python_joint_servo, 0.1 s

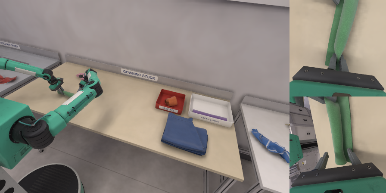R joints 94 12 -111 52 -37 99 -47, 631 -52 49, -65 26 -72, 74 -1 -67, 64. L joints 109 34 -122 102 -83 48 -30, 627 124 28, 21 -24 -95, -97 3 -22, 11. Torso joints 529. Base. Camera -243 -822 901, 76 17 -62, 27 -96 7
right.servo_j([1.632, 0.203, -1.945, 0.912, -0.642, 1.736, -0.822])
right.gripper.move(0.064)
left.servo_j([1.904, 0.602, -2.131, 1.783, -1.452, 0.844, -0.520])
left.gripper.move(0.011)
torso.move(0.529)
base.move(0.000, 0.000, 0.000)

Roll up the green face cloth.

right.servo_j([1.671, 0.235, -1.946, 0.994, -0.689, 1.648, -0.814])
left.servo_j([1.865, 0.578, -2.083, 1.680, -1.268, 0.964, -0.653])
left.gripper.move(0.007)
